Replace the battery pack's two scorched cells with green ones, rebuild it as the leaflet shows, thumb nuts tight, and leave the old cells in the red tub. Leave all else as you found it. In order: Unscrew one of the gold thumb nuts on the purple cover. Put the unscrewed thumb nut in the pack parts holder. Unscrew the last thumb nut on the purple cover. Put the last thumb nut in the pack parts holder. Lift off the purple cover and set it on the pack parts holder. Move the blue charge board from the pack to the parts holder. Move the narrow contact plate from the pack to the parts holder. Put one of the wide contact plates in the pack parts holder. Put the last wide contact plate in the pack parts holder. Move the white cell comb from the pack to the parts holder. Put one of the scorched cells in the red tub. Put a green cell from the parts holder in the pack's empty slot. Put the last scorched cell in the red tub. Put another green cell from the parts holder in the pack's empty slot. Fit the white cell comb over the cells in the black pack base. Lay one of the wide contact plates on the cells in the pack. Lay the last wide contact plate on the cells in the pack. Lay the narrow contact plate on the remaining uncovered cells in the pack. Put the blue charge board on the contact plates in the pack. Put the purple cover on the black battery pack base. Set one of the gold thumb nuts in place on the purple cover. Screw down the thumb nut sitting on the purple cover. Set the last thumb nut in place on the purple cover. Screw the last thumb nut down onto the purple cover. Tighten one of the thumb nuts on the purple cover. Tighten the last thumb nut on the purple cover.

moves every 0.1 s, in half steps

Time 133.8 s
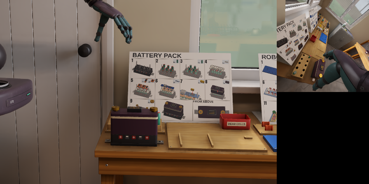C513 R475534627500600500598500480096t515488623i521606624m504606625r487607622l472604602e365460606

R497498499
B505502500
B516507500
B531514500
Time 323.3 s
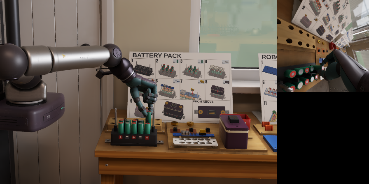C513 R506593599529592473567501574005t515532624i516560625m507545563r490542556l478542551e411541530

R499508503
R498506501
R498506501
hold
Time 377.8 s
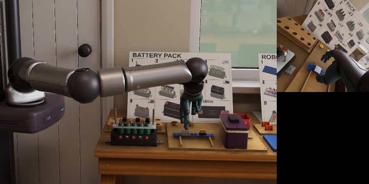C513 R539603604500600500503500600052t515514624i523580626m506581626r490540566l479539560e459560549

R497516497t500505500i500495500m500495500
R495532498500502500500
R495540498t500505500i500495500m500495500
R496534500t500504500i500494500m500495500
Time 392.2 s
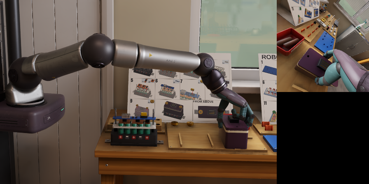C513 R579602595500600500600500495068t515505624i524588625m507589625r490540565l479539559e467536565

R497494499t501527498i499486500m499487498r500500497
R497472499t501528497i499485499m499486498r500500497l501500497
R496448500500498500500r500500497
R483428500500492500500r500500497l501501498
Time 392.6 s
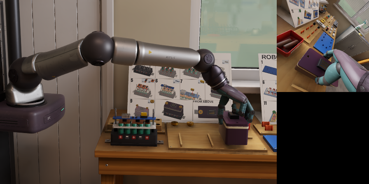C513 R578597595500600500600500496066t514506625i523587625m506587625r490540561l479539555e467535566

R464426501500484500500m500487498r500500497l500500498
R444434500500472500500e456480457
R427446500500460500500r500501497l500500498
R418456499500454500500
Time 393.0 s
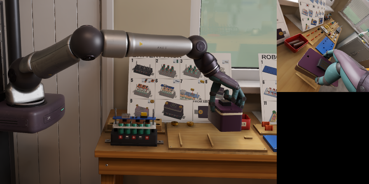C513 R571587595500600500600500510066t514506625i524587625m506588625r491540558l479540553e460530560

R412458499500450500500
R408458500500450500500r499501499l500501499
R408458500501450502500e441514445
R406458501501450502500e444520448
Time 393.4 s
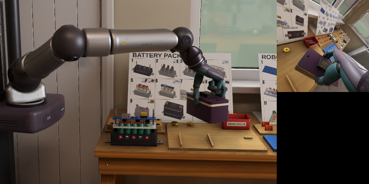C513 R554580595501600499591500541066t514506625i524587625m506588625r490542556l479541551e448529550

R408460500503450501500r500502499l500501499e448524453
R408460500503450501500e453522460
R408460500501450502500e455520466
R409460502501450502500e461520470
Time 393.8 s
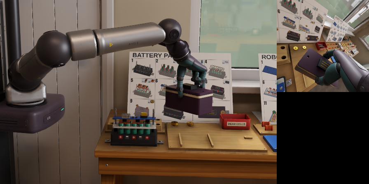C513 R538573595501600500575500566066t514506625i524587625m506588625r490543556l478542551e439533542

R411460502501450502500e465518475
R409460502501450502500e466520477
R406462501501450502500e466518479
R404464502501450502500e469520480
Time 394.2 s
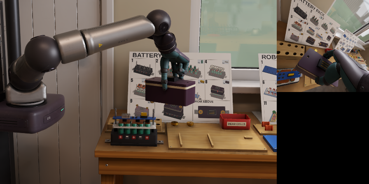C513 R523566595501600500553500585066t514506625i524587625m506588625r490543556l478542550e433536538

R406464501501452502500
R408464500501452502500
R408464500501450502500
R411468502501450502500
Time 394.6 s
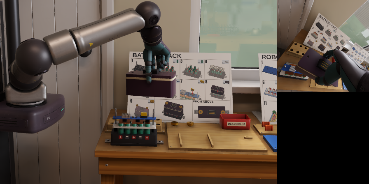C513 R509561595501600500530500595066t514506625i524587625m506588625r490543556l478542550e427538535

R415478502501452502500e488518490
R432510502501462502500e489530487
R449546502501474502500e485542484
R472582500501486502500e485554482
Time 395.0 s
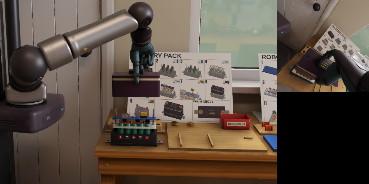C513 R496563595501600500505500600066t514506625i524587625m506588625r490543556l478542550e424542533

R485600501e487560483
R494606502
R498604501
R498584501
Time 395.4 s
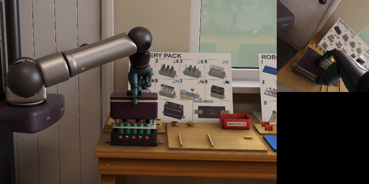C513 R495580595500600500504500600066t514506625i524587625m506588625r490543556l478542550e422551530

R498560501
R498532501
hold
hold
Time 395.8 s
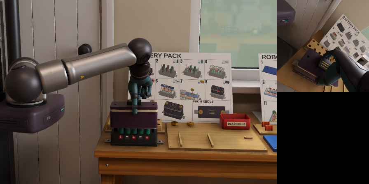C513 R495588595500600500504500600066t514506625i524587625m506588625r490543556l478542550e421555529

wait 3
R499496503
hold
hold
R499500503
R501502502500504500500t503528496
R501506504
R501510502e499516498
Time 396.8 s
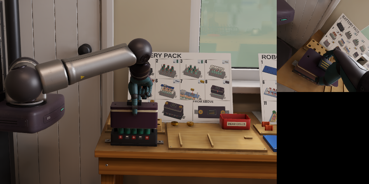C513 R496588595500600500505500600066t515506624i524587625m506588625r490543556l478542550e421555529

R499510503e502516499
R499508503e502514499
R497506503e500502500
hold
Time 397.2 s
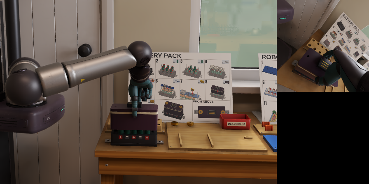C513 R496590595500600500505500600066t515506624i524587625m506588625r490543556l478542550e421557529

R496502500
R499500498
Rt501527497
R502500499
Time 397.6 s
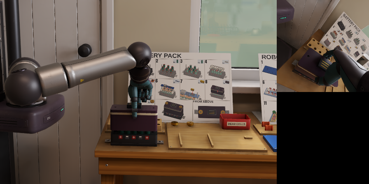C513 R496591595500600500505500600066t515506624i524587625m506588625r490543556l478542550e421557529

R501500502
R499500503
R497502503
R496506501
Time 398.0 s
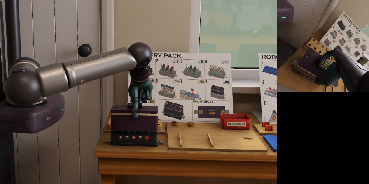C513 R496591595500600500505500600066t515506624i524587625m506588625r490543556l478542550e421557529

R498510501
R498512501
R498512501
R498510501
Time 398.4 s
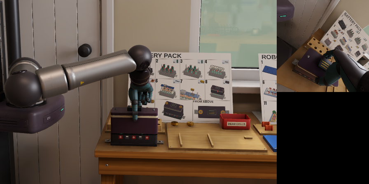C513 R496593595500600500505500600066t515506624i524587625m506588625r490543556l478542550e421558529

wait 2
Rt501525498i500487500m499488499
R499502503t501511500i500494500m500495500
Rt500499500i500501500m500501500
R498498501t500498500i500503500m500503500
R498486501t500496500i500505500m500505500
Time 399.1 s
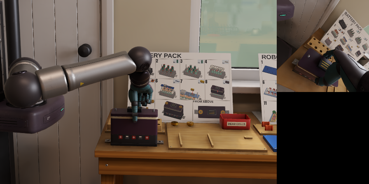C513 R496594595500600500505500600071t515504624i524589625m506589625r490543556l478542550e421558529

R498468501t500491500i500509500m500509500r500499502l500499501
R498452501t500493500i500506500m500506500r500498506l501498505e505484502
R498444501t500497500r500499504l500499504e508480503
R498448501r500497504l501499506e508482503
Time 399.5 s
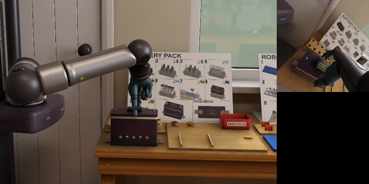C513 R496588595500600500505500600086t514496624i524596625m506597625r490542560l478540554e421556529

R499456503r500498504e503476503
R499472503l501499504
Rt501501500r500500502l500500502
Rr500500502
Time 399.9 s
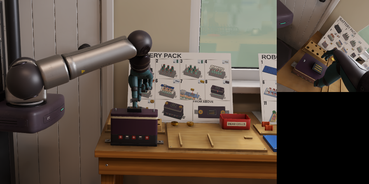C513 R496582595500600500505500600085t514496624i524596625m506597625r490539564l479539559e422553530

hold
Rr500501501
Rr500501501
Rt500499500i499501500m500494499
Rt500496500i496505500m498473492
Rt500493499i493507499m499453471
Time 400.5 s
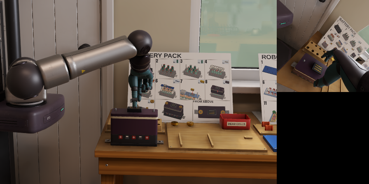C513 R496582595500600500505500600079t515494624i521601625m505577620r490540566l479539559e422553530

Rt500492499i493507499m500458455
hold
hold
Rm500498493
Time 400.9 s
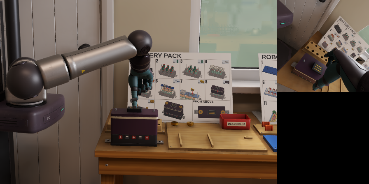C513 R496582595500600500505500600071t515488623i516604624m506544579r490540566l479539559e422553530

Rm501500495
hold
Rm500500499
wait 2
R511492517500496500500t500514501i499491501
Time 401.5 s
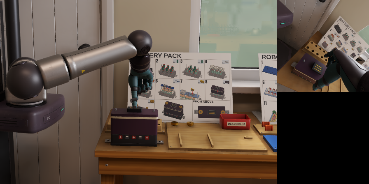C513 R496582595500600500505500600070t515489623i516604624m506543575r490540566l479539559e422553530

R529486536500492500500t500516501i499488501
R552488564500484500500t500514500i500489500
R570496583500480500500t500512500i500494499e609494544
R580502598500476500500t500508500i500492499e625498560
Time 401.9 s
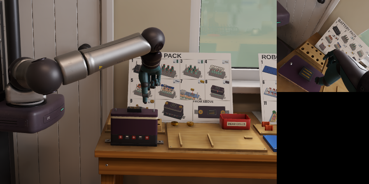C513 R505581606499600501496499600043t515508624i515589626m506543575r490540566l479539559e434550534

R583508601499476498500t500504500i500499500e625500570
R579528596499476498500t500509500i500493500m500500499r500500499l500500499e613508573
R572554588499480498500t500502500m500500499r499500500l501500500e602522573
R567576582499482498500i500496500m501500500r499500500e585536566
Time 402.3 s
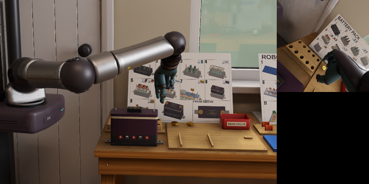C513 R518585620499600500484500599033t515515624i515582626m506543574r490540566l479539559e454552546

R563586577499482498500t500505500i500494500m501500500r500500499e577542567
R559586572499482498500t500499500i500499500m500500501r501500500e574542572
R554580565501484497500
R543566552501488497500
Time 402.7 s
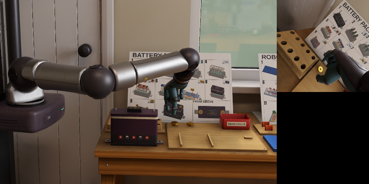C513 R530601634500600500472500596033t515514624i515580626m506543575r491540566l479539559e467559559

R529548538499492498500
R517526521499494498500
hold
hold
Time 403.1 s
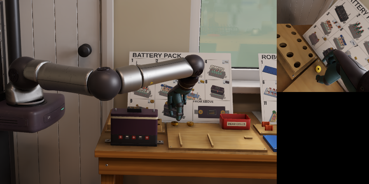C513 R533606638500600500469500595034t515513624i515580626m506543575r491540566l479539559e472561565

hold
hold
hold
R497498499
R497498497
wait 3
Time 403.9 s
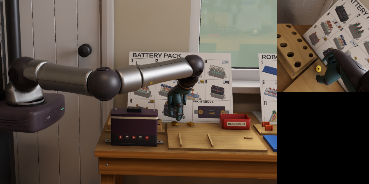C513 R533606638500600500469500595034t515513624i515580626m506543575r491540566l479539559e471561564

R498514501t500505500i500495500
R498530501
R498538501i500495500
R498532501t500504500i500494500
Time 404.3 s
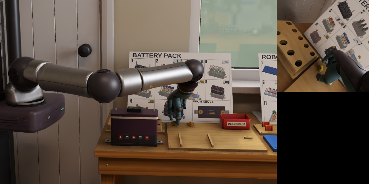C513 R533611638500600500469500595027t515517624i515575626m506543575r491540566l479539559e472563564

R497520499i500494500
Rt500504500i500494500
R497502499t500504500i500494500
Rt500504500i500494500
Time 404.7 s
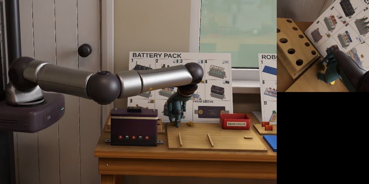C513 R533613638500600500469500595020t515521624i515569626m506543575r491540566l479539559e471564564

Rt499504500i500494500
Rt499504500i500494500
Rt500504500i501493500
Rt500504500i501493500
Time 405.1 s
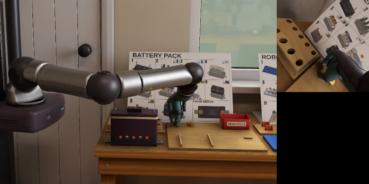C513 R533613638500600500469500595012t515525625i515562626m506543575r491540566l479539559e471564564

Ri501495498m500500499
Rt501509498i501490496m500500497r499500498l500500498
Rt502515496i502486495r499500497
R497494499t502516495i502486495m500500497l500500497e503508503
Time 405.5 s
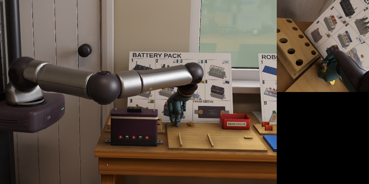C513 R533613638500600500469500595011t515526624i515560626m506544572r490540564l479539558e471564564

R497474497t502516496i503485495m500500497r500500497
R492452495m500500497r500500497l501501498
R474432482500494500500m500500497l501501498
R453426466500488500500m500500497r500500497l500501498
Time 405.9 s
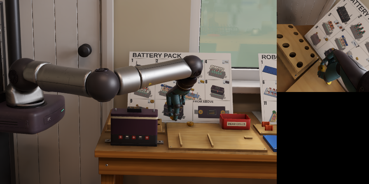C513 R530605636500600500468500595010t515527624i517560626m506544568r490540561l479540555e471562563

R433428446500480500500e463474454
R420432436500478500500m500500497r500501497l500500498
R412436431501476502500
R409440430501476502500m500500497r500501498l500501498
